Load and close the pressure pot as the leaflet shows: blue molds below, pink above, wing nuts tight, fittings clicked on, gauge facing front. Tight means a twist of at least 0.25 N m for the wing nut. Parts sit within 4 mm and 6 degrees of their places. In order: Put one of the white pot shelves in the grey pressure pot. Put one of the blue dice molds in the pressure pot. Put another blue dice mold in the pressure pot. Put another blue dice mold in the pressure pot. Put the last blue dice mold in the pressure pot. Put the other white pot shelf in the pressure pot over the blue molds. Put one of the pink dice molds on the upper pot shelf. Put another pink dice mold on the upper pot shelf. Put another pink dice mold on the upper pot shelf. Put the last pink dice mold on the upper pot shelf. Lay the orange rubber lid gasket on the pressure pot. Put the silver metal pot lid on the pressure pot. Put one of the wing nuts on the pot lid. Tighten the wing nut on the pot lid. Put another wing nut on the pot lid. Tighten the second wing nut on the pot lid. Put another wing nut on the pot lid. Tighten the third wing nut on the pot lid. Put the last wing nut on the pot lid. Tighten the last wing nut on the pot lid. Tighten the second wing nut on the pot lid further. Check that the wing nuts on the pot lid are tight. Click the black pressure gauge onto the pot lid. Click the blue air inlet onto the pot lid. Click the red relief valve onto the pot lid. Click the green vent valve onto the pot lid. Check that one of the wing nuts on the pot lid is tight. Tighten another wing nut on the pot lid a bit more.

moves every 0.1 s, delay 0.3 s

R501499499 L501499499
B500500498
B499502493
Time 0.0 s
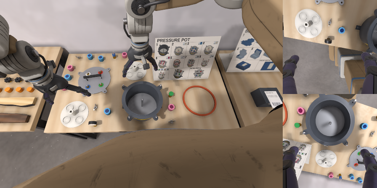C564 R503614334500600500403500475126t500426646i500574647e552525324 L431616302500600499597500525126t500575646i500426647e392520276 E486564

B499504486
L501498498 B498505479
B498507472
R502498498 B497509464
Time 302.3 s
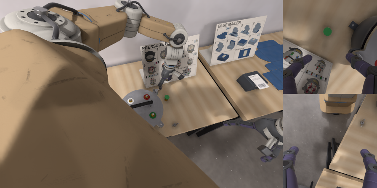C560 R596616269500600500443500582126t500426646i500574647e605534220 L539651355500600500435500424071t500542645i500454646e491559356 E555560

L489498491t500506501
L488499493
L487499496t500505500
L487498500t500504500
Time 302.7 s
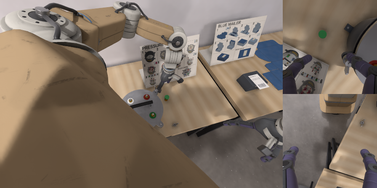C560 R595616269500600500443500582126t500426646i500574647e604534220 L536651350500600500435500424072t500543646i500454646e488560357 E555560

L487498503t500504500
L489498505
L492498507
L495498507t500499500
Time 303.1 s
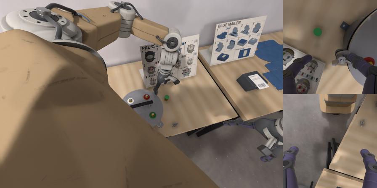C560 R595616270500600500443500582126t500426646i500574647e604534220 L532652349500600500436500424076t500547646i500454646e484560358 E555560

L497498505
L499498502t500497500
L499499496t500496500
L497499487
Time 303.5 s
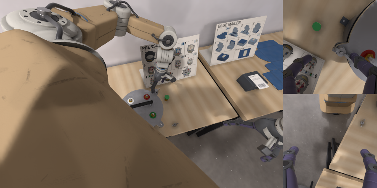C560 R596616270500600500443500582126t500426646i500574647e605534220 L528651353500600500436500423079t500550646i500454646e481559360 E555560

L496500481t500496500e502500499
L496502480t500499500
L497502485
L498501492
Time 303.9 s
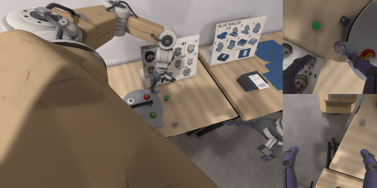C560 R596616270500600500443500582126t500426646i500574647e605534220 L527652350499600500435500424076t500547646i500454646e480560359 E555560

hold
hold
hold
L499499499t500496500i500505500
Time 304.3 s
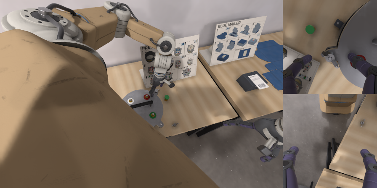C560 R596616270500600500443500582126t500426646i500574647e605534220 L527653345499600500435500424075t500546646i500454646e481561359 E555560

L498499499500501500500
Lt500496500i500505500
L499498499500502500500t500495500i500505500
L499499499t500495500i500505500
L499499499501502500500t500495500i500505500
